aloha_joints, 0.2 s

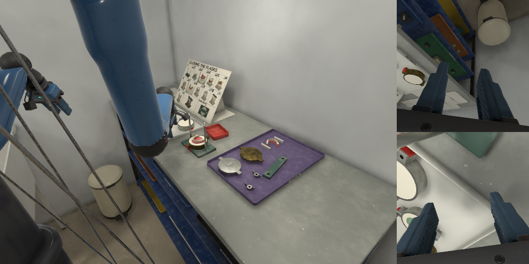R joints -4 5 90 0 -71 -76, 554 -180 75, 41 3 -91, -90 18 -40, 67. L joints -1 -11 139 1 -104 -1, 414 209 250, 42 -2 -91, 4 100 0, 38. Torso joints 842. Base. Camera -302 -379 580, 85 7 -52, 5 -100 -6
[-0.012, -0.185, 2.430, 0.013, -1.808, -0.023, 0.40, -0.073, 0.080, 1.578, 0.001, -1.239, -1.323, 0.71, 0.842, 0.000, 0.000, 0.000]

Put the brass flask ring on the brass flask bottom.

[0.005, -0.181, 2.430, 0.003, -1.816, -0.027, 0.40, -0.103, 0.148, 1.487, -0.006, -1.207, -1.052, 0.71, 0.842, 0.000, 0.000, 0.000]
